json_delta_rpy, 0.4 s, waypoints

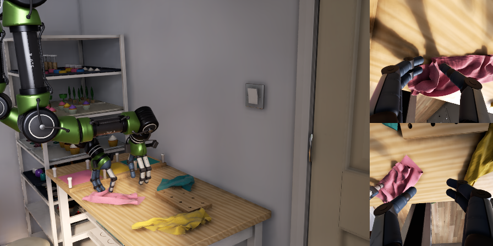R 418 -179 907, 0 0 -100, -1 -100 0, 60, tips 0 -39 146, 12 38 146, -12 37 147. L 383 39 803, 5 -13 -99, 44 -89 14, 32, tips 0 25 145, 12 -23 147, -12 -25 146. Base. Camera -204 -1303 1383, 59 78 -21, 80 -60 -3

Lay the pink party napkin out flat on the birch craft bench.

{"right": {"position": {"x": 0.0, "y": 0.1, "z": 0.0}, "grip": 0.48, "thumb": {"thumb_x": 0.0, "thumb_y": -0.3, "thumb_z": 0.0}, "index": {"index_x": 0.0, "index_y": 0.4, "index_z": 0.0}, "middle": {"middle_x": 0.0, "middle_y": 0.4, "middle_z": 0.0}}, "left": {"position": {"x": 0.1, "y": 0.0, "z": 0.0}, "grip": 0.15, "thumb": {"thumb_x": 0.0, "thumb_y": -8.2, "thumb_z": 0.7}, "index": {"index_x": 0.0, "index_y": 7.8, "index_z": 0.0}, "middle": {"middle_x": 0.0, "middle_y": 8.1, "middle_z": 0.7}}, "base": {"forward": -0.1, "left": 0.0, "turn_left": 0.0}}
